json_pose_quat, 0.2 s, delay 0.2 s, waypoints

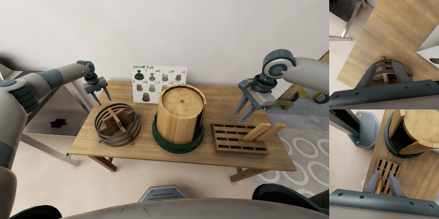R 434 -380 316, -5 0 -100, 100 1 -5, 36. L 742 365 144, -4 -3 -100, 55 -84 0, 60. Base. Head -5 52. Camera 131 -7 786, 62 -5 -79, -8 -100 0
{"right": {"position": [0.434, -0.380, 0.316], "rotation": [0.016, -0.702, -0.712, 0.017], "gripper": 0.036}, "left": {"position": [0.742, 0.365, 0.144], "rotation": [0.009, 0.958, 0.286, -0.024], "gripper": 0.060}, "base": [0.000, 0.000, 0.000], "head": [-0.080, 0.901]}

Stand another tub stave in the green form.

{"right": {"position": [0.424, -0.510, 0.296], "rotation": [0.008, -0.732, -0.681, 0.008]}, "base": [0.000, -0.001, 0.000]}
